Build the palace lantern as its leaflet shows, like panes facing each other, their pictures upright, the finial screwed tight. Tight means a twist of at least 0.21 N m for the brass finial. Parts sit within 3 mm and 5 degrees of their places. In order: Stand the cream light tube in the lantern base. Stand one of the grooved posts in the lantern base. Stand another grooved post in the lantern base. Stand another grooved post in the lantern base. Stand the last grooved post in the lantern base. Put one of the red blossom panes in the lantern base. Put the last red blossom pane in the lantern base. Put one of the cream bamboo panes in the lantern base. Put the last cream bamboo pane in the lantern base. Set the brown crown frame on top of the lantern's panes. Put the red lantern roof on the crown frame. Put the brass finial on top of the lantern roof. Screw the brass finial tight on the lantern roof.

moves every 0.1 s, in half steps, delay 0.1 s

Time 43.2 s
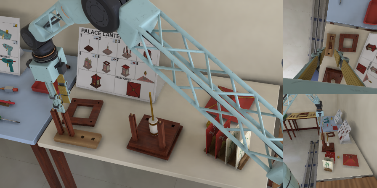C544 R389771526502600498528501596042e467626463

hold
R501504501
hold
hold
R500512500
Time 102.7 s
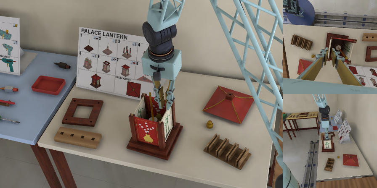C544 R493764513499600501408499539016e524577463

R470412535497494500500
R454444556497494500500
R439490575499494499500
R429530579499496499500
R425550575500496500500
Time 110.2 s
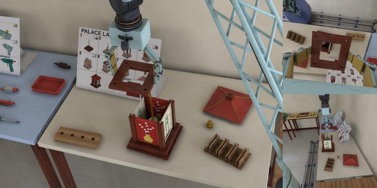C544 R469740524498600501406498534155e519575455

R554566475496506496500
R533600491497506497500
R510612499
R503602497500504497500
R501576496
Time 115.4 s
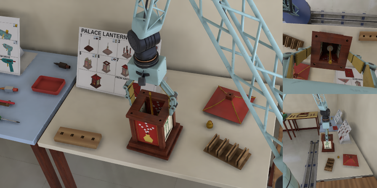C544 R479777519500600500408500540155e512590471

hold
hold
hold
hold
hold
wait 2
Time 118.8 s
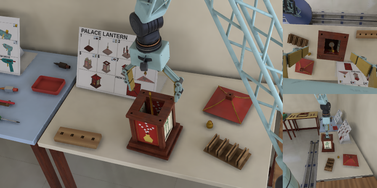C544 R485761521500600501409500541176e521580464

R598520547
R594534548500504497500
R594540545500504497460
R593542544501504499460
R594544545503504497460
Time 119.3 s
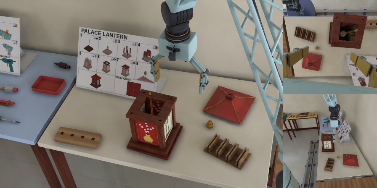C544 R510765534499600499411500545176e536582475

R588542545503504497460
R586540545501504496460
R588540545501502496460
R593538547503502497460
R593538544503504497460
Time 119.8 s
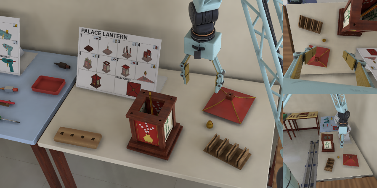C544 R533776546499600498412500547114e549591488

R591540545503504497460
R590548544503504497466
R586554542503504497500
R572564534503504497500
R553568523
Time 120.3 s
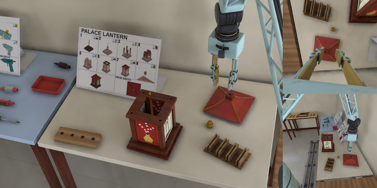C544 R557787558499600498414500550052e565601500

R528556509
R508536500
R500516497
hold
R500500500
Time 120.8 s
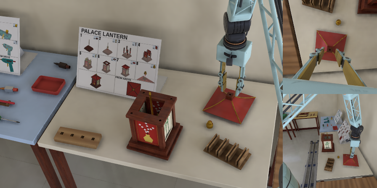C544 R564800560499600499414500551052e569610507

hold
R500502500
R501500499500502500500
hold
R500502500
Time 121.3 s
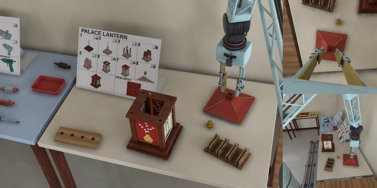C544 R564800560500600499414500551052e568610507

R500502500
hold
hold
R499518499
R497534497500498500500
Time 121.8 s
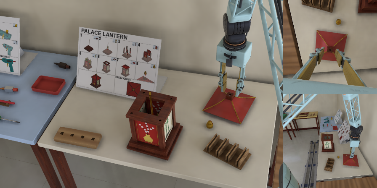C544 R564800560500600499414500552052e568610507

R499536496
R501524496
R501512496
R500506500
hold
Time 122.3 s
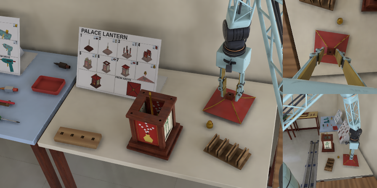C544 R564807560500600499414500551052e568615510

R500500500500500500460
R500500500500500500460
R500500500500500500460
R500500500500500500460
R500500500500500500466
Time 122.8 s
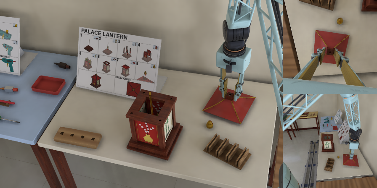C544 R564807560500600499414500551034e568615510

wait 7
R500498500
hold
hold
R499476501
R499452501
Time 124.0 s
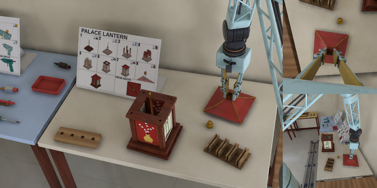C544 R564807560500600499414500551027e568615510

R499420501
R499402501500498500500
R500386500
R500382500497496500500
R500384500497496500500
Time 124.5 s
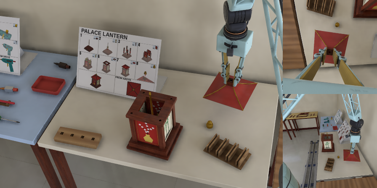C544 R564782560500600501413500550027e569600499

R497386500
R486390494499498499500
R472396488497496500500
R455404479
R438410474499496501500
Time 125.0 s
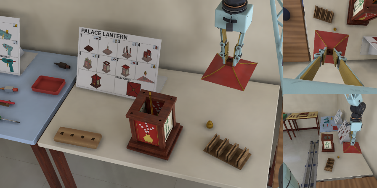C544 R560753558500600500412500547027e568582482

R420428463500496500500
R409446455497496500500
R403464455497496500500
R403472455
R400474452497496503500
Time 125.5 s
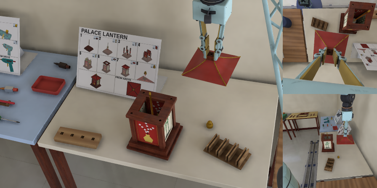C544 R538738547501600500410501545027e558570467

R399476450
R397480455
R397484457499496504500
R400486455
R400486449
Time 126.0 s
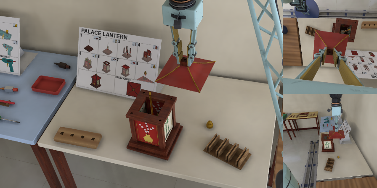C544 R512732535501600500409501542027e545566457

R396484450499496501500
R395482454
R397484455497496503500
R407492459
R440514472
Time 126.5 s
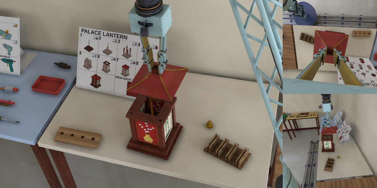C544 R485728522502600500408502540027e532565448

R470534490
R490532498
R497516500
hold
R501500499
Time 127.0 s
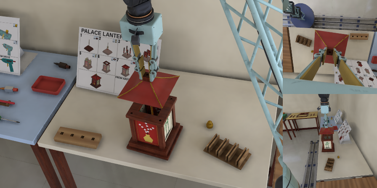C544 R479733519500600499408500540027e527568449

hold
hold
R500510500
R500522500
R500524500
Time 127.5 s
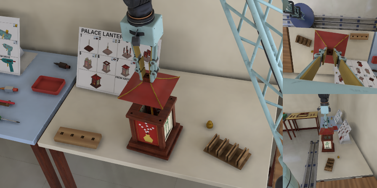C544 R479735519500600499408500540027e527568449

R501516499
R503512500
R503512500
R500512500500498500500
R500512500
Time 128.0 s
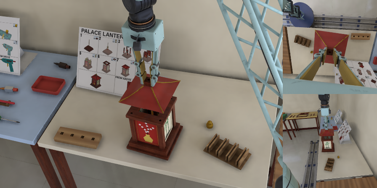C544 R479740519500600499408500539027e525570452

R500508500
hold
hold
R499514499
R500532500
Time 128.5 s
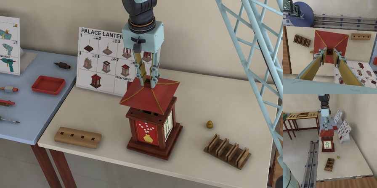C544 R479741519500600499408500539027e525571453

R500544500
R500544500500502500500
R500542500
R500540500
R500532497
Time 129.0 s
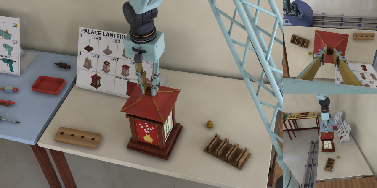C544 R479753519500600499408501540027e521576458

R499522499
R500514500
R500514500
hold
hold
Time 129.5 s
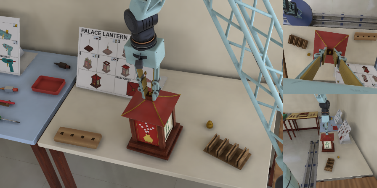C544 R479758519500600499408500540027e519579461

hold
hold
hold
hold
hold
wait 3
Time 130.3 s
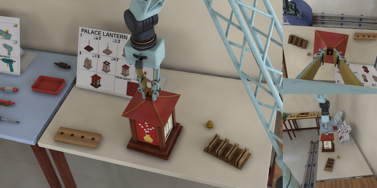C544 R479758519500600500408500540027e519579461

hold
hold
hold
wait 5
R499504501500500500518
hold
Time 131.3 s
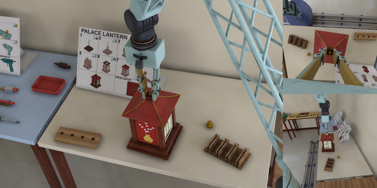C544 R479758519500600499408500540027e519579461

hold
hold
R501496499
R501482499
R504462499
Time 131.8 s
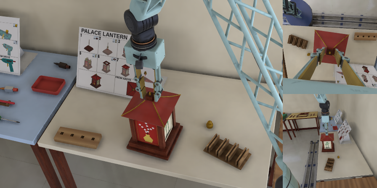C544 R479758519500600499408500540046e519579461

R520442503
R542436509500498500500
R570462515
R592496520499498499509
R604526521
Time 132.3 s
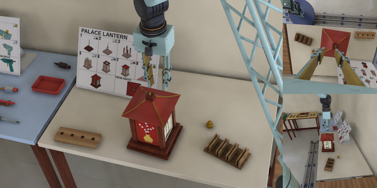C544 R490746521499600500408499539046e528571456

R609536520499498499500
R604540521
R599542521500498497500
R596546519
R592554514501498496500
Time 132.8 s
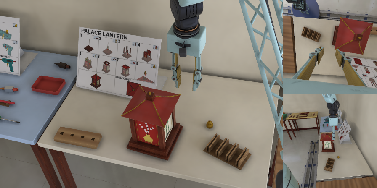C544 R517756527498600499407499537055e541573465

R583568514
R573578512501498496500
R558590511
R544596508503498497500
R525606506503498497500
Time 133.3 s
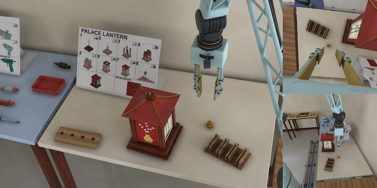C544 R537776530499600499406500535055e550583481

R513610504
R503608503501498499500
R499598499
R499574499
R499550499
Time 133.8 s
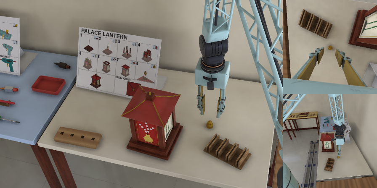C544 R539803531500600498406500534055e548603499

R500524500
hold
R500502500
hold
hold
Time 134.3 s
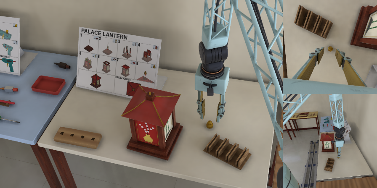C544 R539808531500600499406500534055e547609503

hold
R499516499
R497536500
R496552501
R497552503
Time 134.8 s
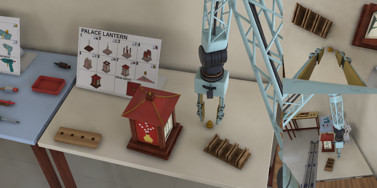C544 R539813531500600499406500534055e546612505

R499544501
R500530500
hold
R500502500
hold
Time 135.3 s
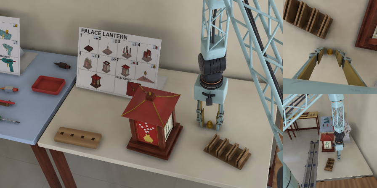C544 R539821531500600499406500534055e544621510

R500500500500498500460
R500500500500498500460
R500500500500500500460
R500500500500500500460
R500500500500500500468
hold
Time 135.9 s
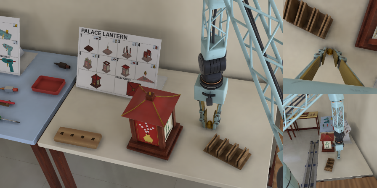C544 R539821531500600499406500533029e544621510

hold
hold
R501478501
R500450503500496500500
R500416503500490500500
R500398503499484499500
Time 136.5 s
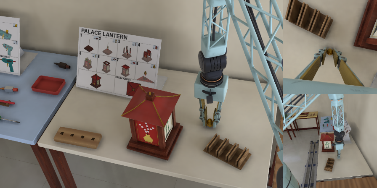C544 R539816532499600500405500532029e545616507

R503388500499480499500
R503388497497480500500
R493392496497480500500
R480394494496478499500
R465398492497476497500
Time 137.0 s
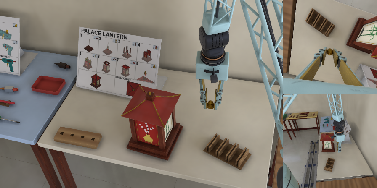C544 R539788531499600501401499516029e549593490

R452404491499476499500
R438412491497476500500
R427420490497476500500
R413434487497478500500
R403446480499478501500
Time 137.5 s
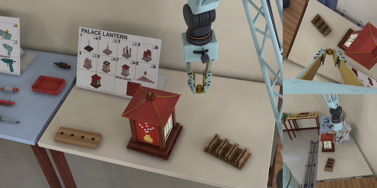C544 R525763529501600500400501494029e544577472

R396452479499480501500
R396456479497480503500
R397454477499480504500
R399456476499480504500
R401458479499480504500
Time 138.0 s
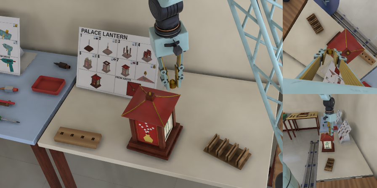C544 R499749523502600500403502475029e532572459

R411470483497480503500
R441500491497488503500
R470530495499494504500
R490532498
R497516500
